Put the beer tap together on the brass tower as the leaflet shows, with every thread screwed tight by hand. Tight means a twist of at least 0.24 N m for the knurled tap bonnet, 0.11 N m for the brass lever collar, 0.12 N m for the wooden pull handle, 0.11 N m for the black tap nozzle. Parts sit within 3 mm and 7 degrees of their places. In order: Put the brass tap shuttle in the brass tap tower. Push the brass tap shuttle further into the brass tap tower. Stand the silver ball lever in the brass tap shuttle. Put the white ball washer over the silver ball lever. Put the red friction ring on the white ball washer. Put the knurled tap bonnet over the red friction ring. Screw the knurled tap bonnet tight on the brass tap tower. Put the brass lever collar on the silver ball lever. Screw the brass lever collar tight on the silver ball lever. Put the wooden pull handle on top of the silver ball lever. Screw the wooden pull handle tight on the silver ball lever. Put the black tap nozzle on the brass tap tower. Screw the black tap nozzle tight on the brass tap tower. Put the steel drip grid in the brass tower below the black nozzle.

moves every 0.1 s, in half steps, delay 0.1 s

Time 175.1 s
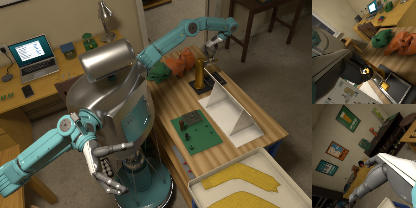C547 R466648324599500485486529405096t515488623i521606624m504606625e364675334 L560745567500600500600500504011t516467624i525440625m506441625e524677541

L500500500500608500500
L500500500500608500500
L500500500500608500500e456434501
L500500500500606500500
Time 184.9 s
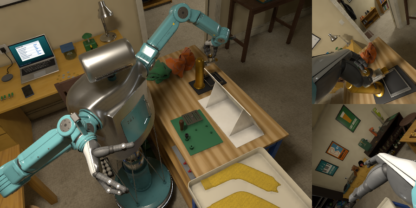C547 R466648325599500485486529405096t515488623i521606624m504606625e364675334 L561745567500600500563500422033t515477625i524429625m507429625e513657542

L500500502500382502500
L500500502500382500500
L500500502500382500500
L500500502500380500500
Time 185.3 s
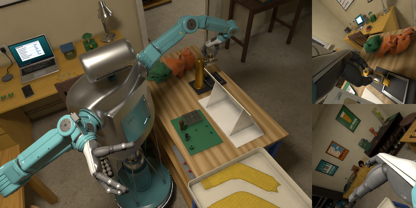C547 R466648325599500485486529405096t515488623i521606624m504606625e364675334 L560745567500600500600500499032t515477624i524429625m507429625e523673541

L500500502502384500500
L500500504502402500500
L500500502500420498500
L500500500500428498500
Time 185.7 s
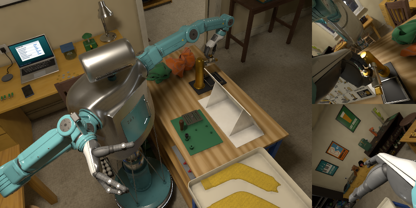C547 R466648325599500485486529405096t515488623i521606624m504606625e364675334 L560745568499600501572500569032t515477624i524429625m507429625e525690544

L500500500500430500500e461462535
L498500500500430500500e464448531
L498500500500430500500
L498500500500426500500e452440525
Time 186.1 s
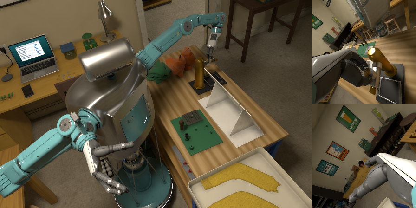C547 R466648325599500485486529405096t515488623i521606624m504606625e364674334 L560745568499600500528500596032t515477624i524429625m507429625e517682551

L500498500500414498500
L498498504500404500500
L496498504500420500500
L496500504502448500500
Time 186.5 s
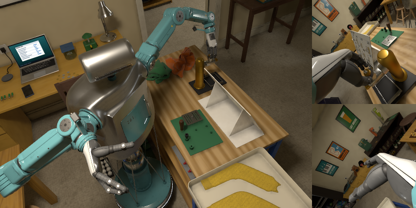C547 R466648325599500485486529405096t515488623i521606624m504606625e364675334 L560745568499600500466500594032t515477624i524429625m507429625e506668555

L500500502502474500500
L500500500500492500500
L500500500
hold
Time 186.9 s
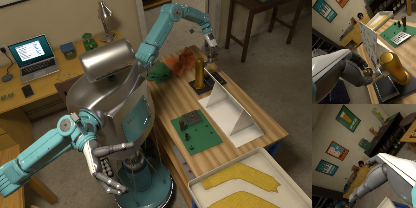C547 R466648325599500485486529405096t515488623i521606624m504606625e364675334 L560745568499600500450500587032t515477624i524429625m507429625e503662555

hold
Lt500495500i500505500m500505500
Lt500489500i500511500m500511500
L500500500500502500500t500488500i500512500m500512500
L500500500500506500500t500496499i500502499m500502499
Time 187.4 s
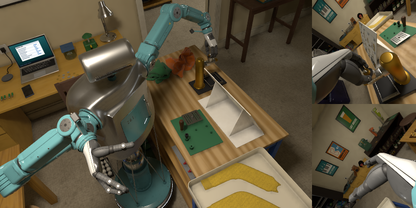C547 R466648325599500485486529405096t515488623i521606624m504606625e364675334 L560745568499600500450500587019t515470625i524436626m507436626e503662555

L500500500500522500500t501491497i499503498m500504497
L500502500500540500500t501483493i498506497m499507495
L502500498500566500500t502480493i498509497m499510496
L504500498500586500500
